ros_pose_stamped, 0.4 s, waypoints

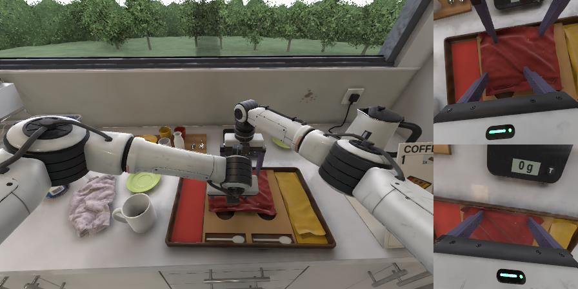R 606 -121 28, -5 0 -100, -6 -100 0, 125. L 496 -63 37, 42 -2 -91, -6 -100 0, 100. Base. Head -3 39. Camera 156 -5 535, 78 -4 -63, -5 -100 0
right_pose: {position: {x: 0.6062, y: -0.1210, z: 0.0284}, orientation: {x: 0.999, y: -0.032, z: -0.026, w: 0.000}}
right_gripper: {position: 0.1255}
left_pose: {position: {x: 0.4955, y: -0.0634, z: 0.0372}, orientation: {x: 0.976, y: -0.030, z: 0.218, w: 0.005}}
left_gripper: {position: 0.1001}
base: {forward: 0.0000, left: 0.0000, turn_left: 0.000}
head: {pan: -0.053, tilt: 0.680}

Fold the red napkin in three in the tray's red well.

right_pose: {position: {x: 0.6062, y: -0.1207, z: 0.0227}, orientation: {x: 0.999, y: -0.032, z: -0.025, w: 0.000}}
left_pose: {position: {x: 0.4956, y: -0.0633, z: 0.0372}, orientation: {x: 0.976, y: -0.030, z: 0.218, w: 0.005}}
base: {forward: 0.0001, left: -0.0001, turn_left: 0.000}
